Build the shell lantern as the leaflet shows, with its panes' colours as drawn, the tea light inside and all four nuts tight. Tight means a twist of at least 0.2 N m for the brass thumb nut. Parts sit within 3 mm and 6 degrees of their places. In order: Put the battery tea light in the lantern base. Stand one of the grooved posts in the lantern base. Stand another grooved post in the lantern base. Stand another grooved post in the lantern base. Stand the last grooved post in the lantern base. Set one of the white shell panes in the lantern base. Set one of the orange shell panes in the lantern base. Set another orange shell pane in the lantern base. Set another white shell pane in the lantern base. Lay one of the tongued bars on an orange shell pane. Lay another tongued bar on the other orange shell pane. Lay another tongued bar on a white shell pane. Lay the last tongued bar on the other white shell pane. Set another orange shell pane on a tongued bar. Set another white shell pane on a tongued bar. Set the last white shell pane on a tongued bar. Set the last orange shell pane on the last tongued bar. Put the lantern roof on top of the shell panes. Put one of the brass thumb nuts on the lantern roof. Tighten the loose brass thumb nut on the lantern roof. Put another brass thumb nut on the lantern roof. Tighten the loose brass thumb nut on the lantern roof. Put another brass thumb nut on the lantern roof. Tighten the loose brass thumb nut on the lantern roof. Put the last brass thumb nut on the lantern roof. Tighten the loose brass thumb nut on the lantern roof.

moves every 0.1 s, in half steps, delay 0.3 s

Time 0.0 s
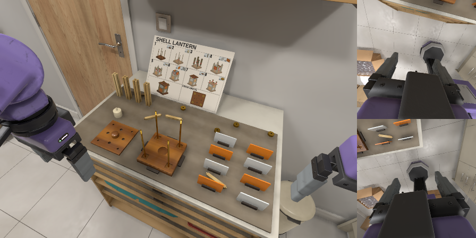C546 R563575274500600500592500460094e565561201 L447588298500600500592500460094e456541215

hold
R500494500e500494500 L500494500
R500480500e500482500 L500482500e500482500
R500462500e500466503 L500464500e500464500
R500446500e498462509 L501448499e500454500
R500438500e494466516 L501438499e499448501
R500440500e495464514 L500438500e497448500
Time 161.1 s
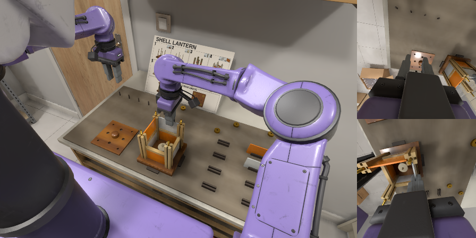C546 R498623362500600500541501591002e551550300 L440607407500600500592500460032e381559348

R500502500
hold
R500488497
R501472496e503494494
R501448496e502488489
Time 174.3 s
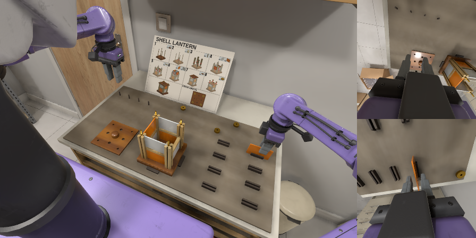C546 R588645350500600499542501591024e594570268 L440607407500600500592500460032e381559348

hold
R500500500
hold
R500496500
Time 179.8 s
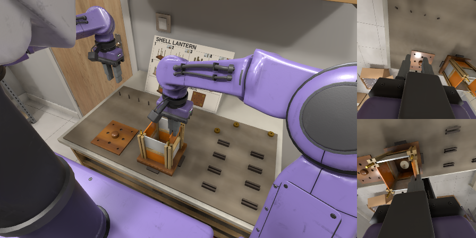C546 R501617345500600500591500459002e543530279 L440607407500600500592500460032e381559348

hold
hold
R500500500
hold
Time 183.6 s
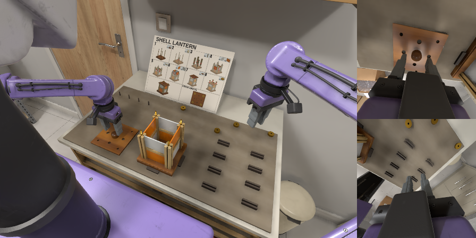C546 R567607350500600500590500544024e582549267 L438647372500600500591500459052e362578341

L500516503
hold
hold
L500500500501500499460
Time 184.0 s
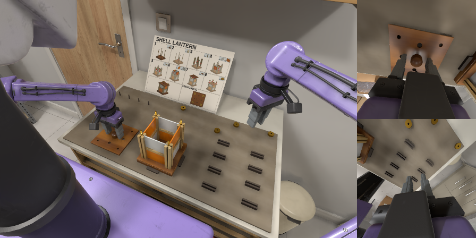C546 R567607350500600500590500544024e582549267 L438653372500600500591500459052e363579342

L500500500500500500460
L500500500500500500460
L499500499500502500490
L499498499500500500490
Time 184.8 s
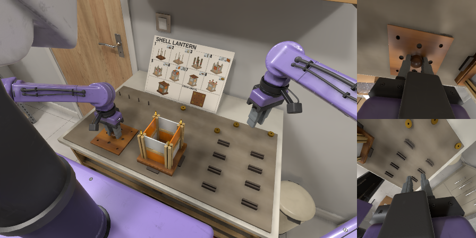C546 R567607350500600500590500544024e582549267 L438653372500600500591500459031e362580342

L537396483
L549392479e533436508
L551392476
L551392476
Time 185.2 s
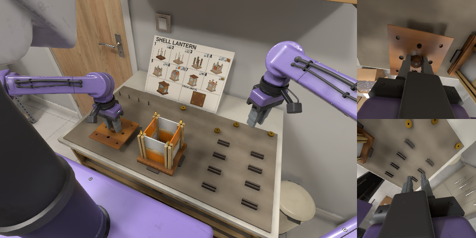C546 R567607350500600500590500544024e582549267 L441640371501600500591500459031e363576341

L550392478
L549394482e546432494
L543410485e541446494
L538430488
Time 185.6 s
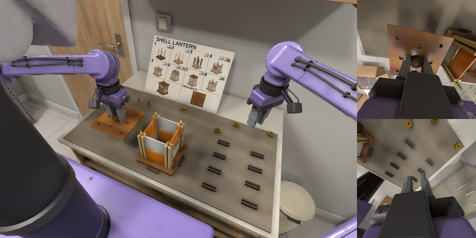C546 R567607350500600500590500544024e582549267 L450620367500600500591500459031e369563342

L532458489
L535480486
L554494476
L576498467e566466511
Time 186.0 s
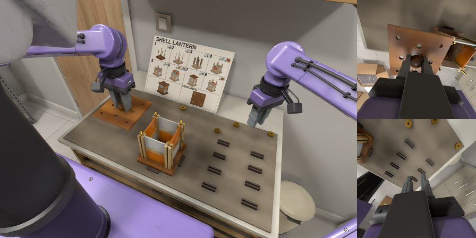C546 R567607350500600500590500544024e582549267 L458605364500600500591500459031e377552341

L596498460e583462513
L604498457e593464511
L604498457e594468507
L594502462e588476504
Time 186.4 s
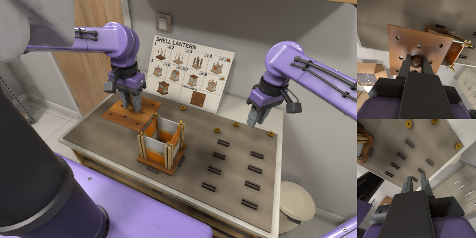C546 R567607350500600500590500544024e582549267 L469603360500600500591500459031e385546341

L568510473e565488505
L540520485
L517522494
L504520498
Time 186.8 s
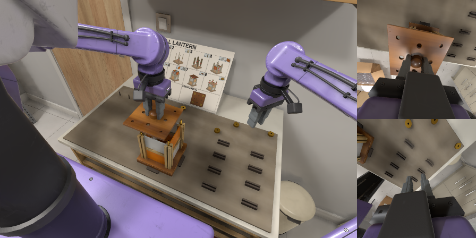C546 R567607350500600500590500544024e582549267 L487603352499600500591501459031e403540343

L500512500
hold
hold
hold
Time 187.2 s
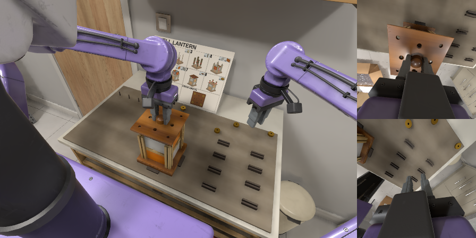C546 R567607350500600500590500544024e582549267 L490607351500600500591500459031e408540344

hold
L500506500
L501512501
L501516501
L501516501
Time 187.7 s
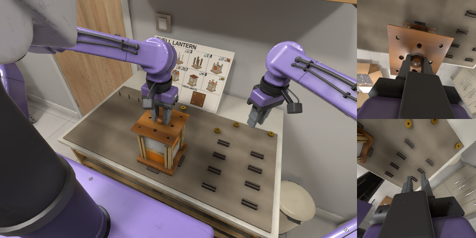C546 R567607350500600500590500544024e582549267 L491608351500600500591500459031e408540344

L500522500
L500528500
L500528500
L500522500
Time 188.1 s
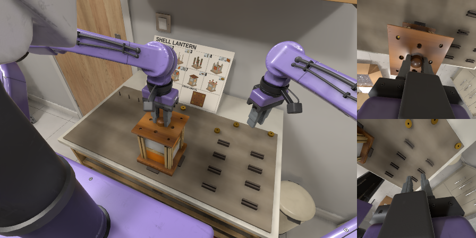C546 R567607350500600500590500544024e582549267 L491610351500600500591500459031e408541345

L500512500
hold
hold
hold
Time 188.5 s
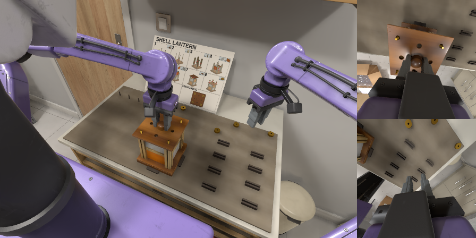C546 R567607350500600500590500544024e582549267 L491615351500600500591500459031e409542346

L500502500500500500522
Le500506506
hold
hold
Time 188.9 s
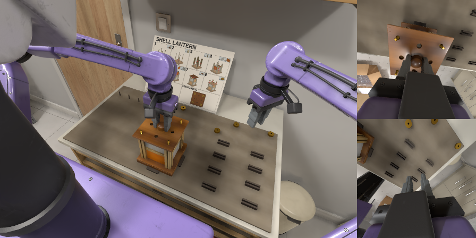C546 R567607350500600500590500544024e582549267 L491616351500600500591500459031e409542346

L500496500
L499480499
L497460500500498500491
L502446507500496500500
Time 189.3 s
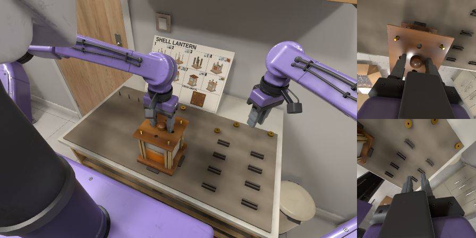C546 R567607350500600500590500544024e582549267 L491616351500600500591500459053e409543347

L508444521501494501500
L518462546503490500500e520496499
L525484571504484501500e530508511
L531504591504480501500e542516519
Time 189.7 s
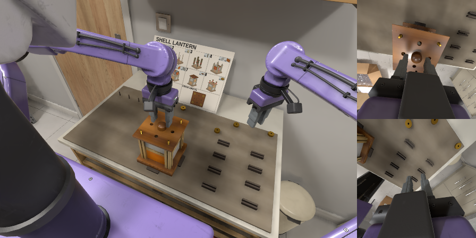C546 R567607350500600500590500544024e582549267 L491609352500600500592500460044e408541345

L535518602506478500500e551520522
L536538603506476500500e554526524
L534556599507478498500e555536529
L533572598507478498500e555544531
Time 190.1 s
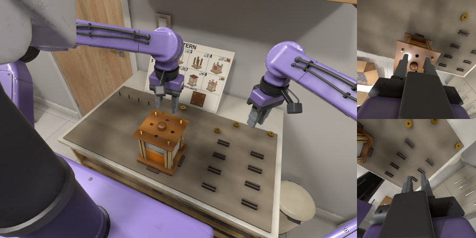C546 R567607350500600500590500544024e582549267 L496606365499600502595501470044e413541345

L530580598507478498500e554552533
L530586598507478498500e557558533
L530586598507478498500e559564530
L530588598508480497500e562570527
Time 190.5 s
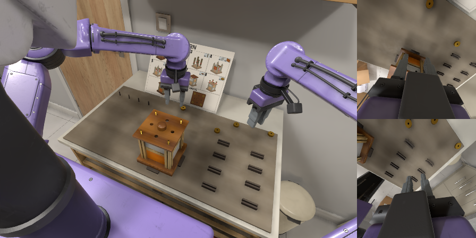C546 R567607349500600500590500544024e582549267 L502616383499600505599502484044e424547351

L530586598508480497500e565578521
L530584595508480497500e567588515
L530576589507480498500
L523564567506484497500
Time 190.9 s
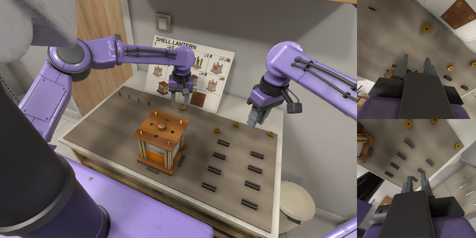C546 R567607350500600500590500544024e582549267 L508632401499600508600502498044e435559356

L515550543
L508528521504496498500
hold
hold
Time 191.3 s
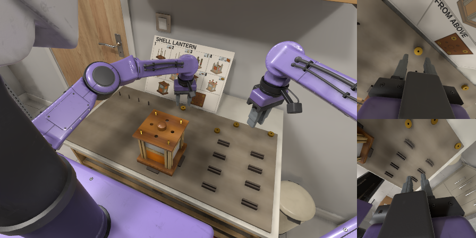C546 R567607350500600500590500544024e582549267 L512645416498599510600501509044e448576358

hold
hold
L499516501
L497530503
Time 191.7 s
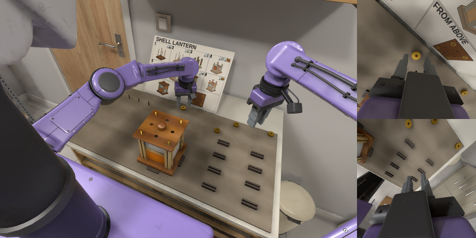C546 R567607350500600500590500544024e582549267 L513647418499599512599500510044e451580357

L499540504
L500536506501500499500
L502524504
hold
L500500500
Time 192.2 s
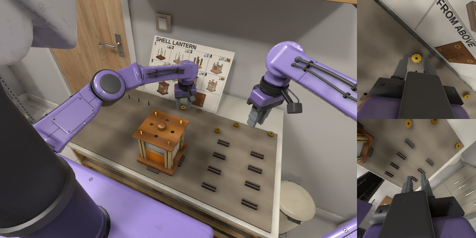C546 R567607350500600500590500544024e582549267 L513652418499599512599500510044e451582358

L500498500500500500460
L500498500500500500460
L501500499500500500475
hold
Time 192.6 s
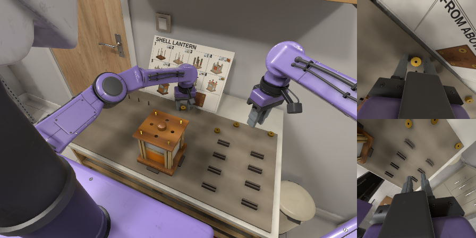C546 R567607350500600500590500544024e582549267 L513655419499599512599499510044e452584358

L499496499
L498480496
L497460492500498500500
L487436472500492500500
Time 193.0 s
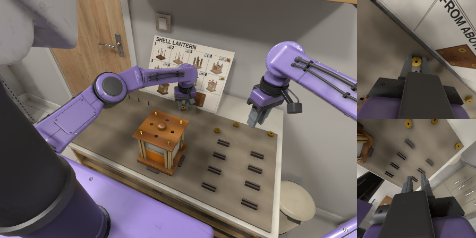C546 R567607350500600500590500544024e582549267 L513655419499599512599500510024e452583358

L476418452500486500500e443412503
R499498499 L464408432497480500500e432396495
L455408421497478500500e430398485
L451410417497474500500e434400472
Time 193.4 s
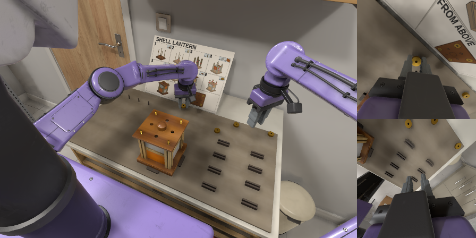C546 R567607350500600500590500544024e582549267 L512649417499599513599499512024e449577358

L452410416496474502500e437408465
L453406414496474502500e441414457
L452406413497474503500e442420450
L451408415499474501500
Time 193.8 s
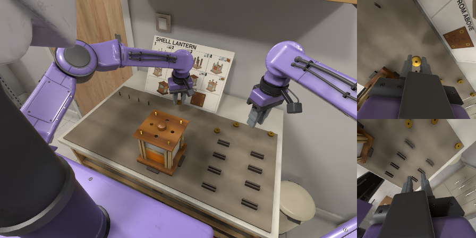C546 R567607350500600500590500544024e582549267 L505632404498599513597499525024e436558355

L452414419499474501500
L458430430499476501500
L465450438497480503500
L463472437497480503500e463470461
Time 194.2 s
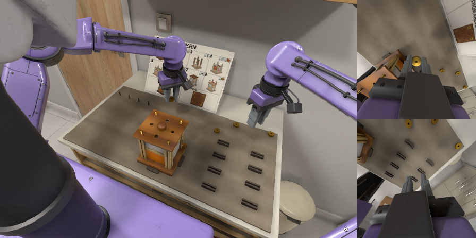C546 R567607350500600500590500544024e582549267 L497615388496599512591499540024e425543347

L460488431499478501500e459474462
L463506442499480501500
L474520460499486501500
L486528482
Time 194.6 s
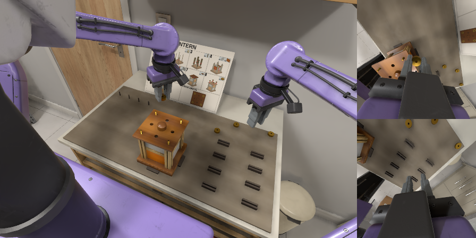C546 R567607350500600500590500544024e582549267 L490605376494599511585499553024e417534337

L497526494
L500516500
hold
hold
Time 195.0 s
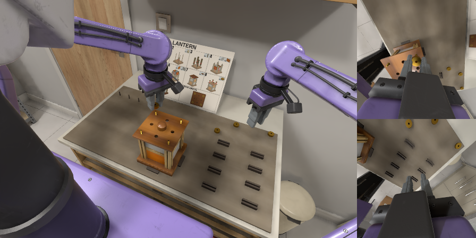C546 R567607349500600500590500544024e582549267 L484607368493599510580500561024e413532333

hold
hold
L501504501500498500500
L501510501
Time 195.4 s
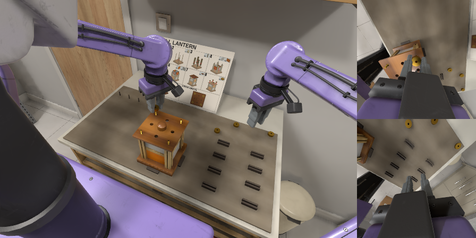C546 R567607350500600500590500544024e582549267 L485609368492599509579500561024e413532334

L501514501
L501514499
L501514499
L501514499
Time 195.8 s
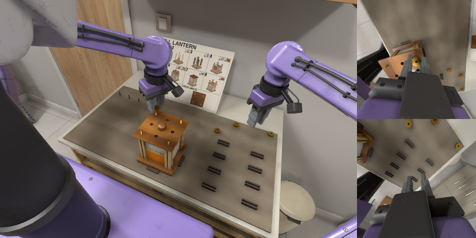C546 R567607350500600500590500544024e582549267 L485610368492599509579500561024e414532334

L500514500
L500512500
hold
L501502499
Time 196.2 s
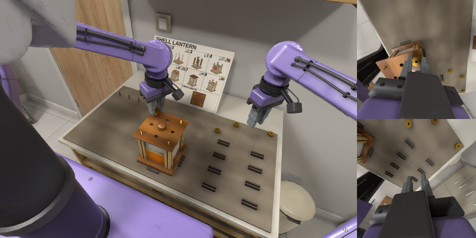C546 R567607350500600500590500544024e582549267 L485613368492599509579500561024e414532334

hold
hold
L501502499499500499515
L501502499499500499513
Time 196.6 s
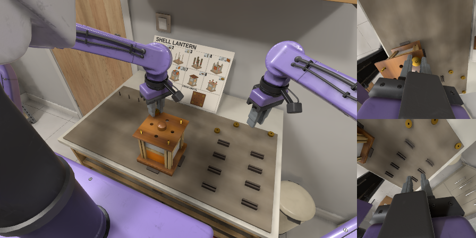C546 R567607350500600500590500544024e582549267 L485614368492599510579500561024e415532335

hold
L501502499500500500500
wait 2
L500500500499500499500
L500500500496500496500e486508512
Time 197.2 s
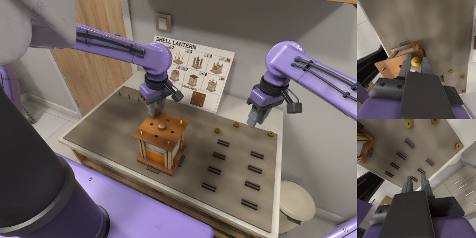C546 R567607350500600500590500544024e582549267 L485614368492599509579500561037e415532335

L500502500491500492500
L500504500488500489500
L500504500488500489500
L501502499491500492500
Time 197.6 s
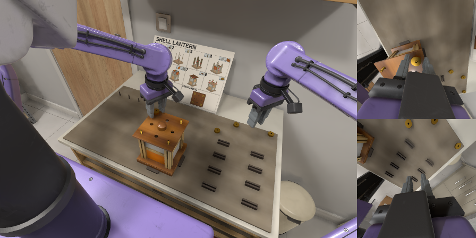C546 R567607349500600500590500544024e582549267 L485615368493599508579500561037e414533335

L500500497494500495500
hold
hold
hold
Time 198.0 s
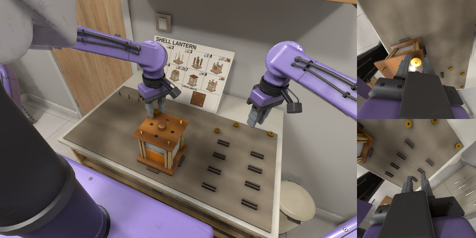C546 R567607350500600500590500544024e582549267 L485615368499600502579499561037e410535338

L500500500500500500463
hold
L500500500
hold
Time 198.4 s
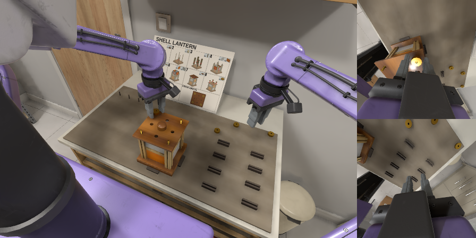C546 R567607350500600500590500544024e582549267 L485615367501600500579499561037e409536339

L500500500500524500500
L500500500500568500500e484526529
L500500500500606500500
L500500500500624500500e474548547
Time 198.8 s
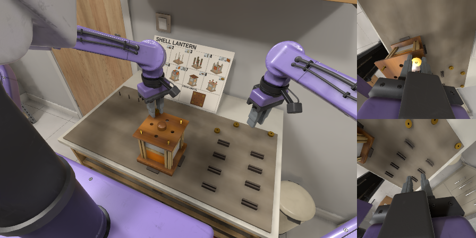C546 R567607350500600500590500544024e582549267 L485615367501600500579499561024e409536339

L501500501500628500500
L501500501500628500500e481552545
L501500501500628500500
L501500501500630500500e486550536
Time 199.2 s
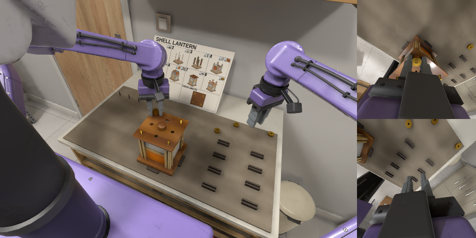C546 R567607350500600500590500544024e582549267 L485615367501600500600499500024e406541345

L501500501500630500500
L503500500500628500500e493548531
L503500500500628500500
L503500500500628500500e496548529
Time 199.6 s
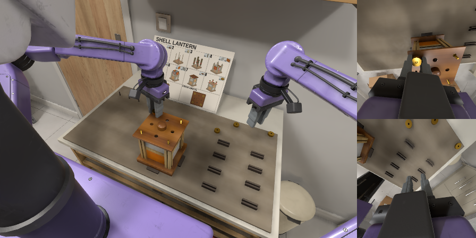C546 R567607350500600500590500544024e582549267 L484615368500600500568500427024e402550352

L503500500501630499500
L503500500501630499500e498548523
L503500500501630499500
L503500497501628499500e501546520
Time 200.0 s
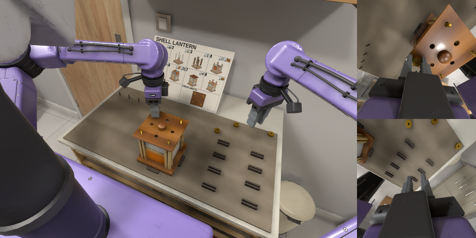C546 R567607350500600500590500544024e582549267 L484615368500600500493500400024e401559357

L503500497501628499500
L503500497501628499500e504546517
L503500497501630499500
L501500496501630499500e505550515
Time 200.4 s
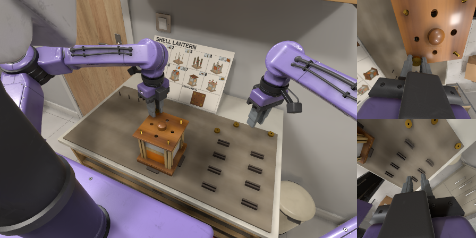C546 R567607350500600500590500544024e582549267 L484615369500600500422500437024e401567361

L501500496501630499500
L501500496500628500500e508548512
L500500497500628500500
L500500497500628500500e510548509
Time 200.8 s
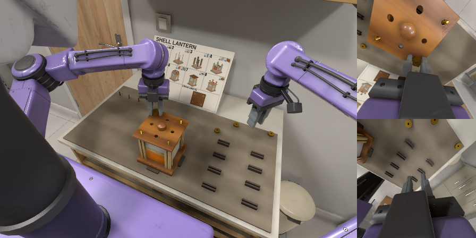C546 R567607350500600500590500544024e582549267 L485615369500600500401500515024e402575364

L500500497500630500500
L500500497500630500500
L500500497500630500500
L500500497500628500500e506520503
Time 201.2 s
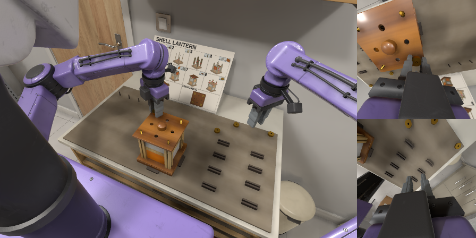C546 R567607350500600500590500544024e582549267 L485615369500600501443500582024e404583366

L499500499500604500500
L500500500500560500500
hold
hold
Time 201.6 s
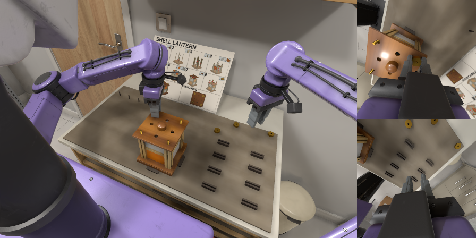C546 R567607350500600500590500544024e582549267 L485615368501600500521500598024e406590367

hold
L500500500500500500514
L500500500500500500513
hold
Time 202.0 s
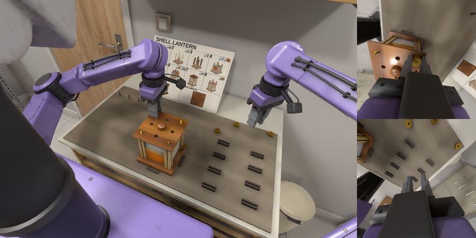C546 R567607350500600500590500544024e582549267 L485615368501600500538500593024e406590367

hold
L499500499500492500500
L499500499500454500500
L499498499500410500500
L500498500500380500500e484456494
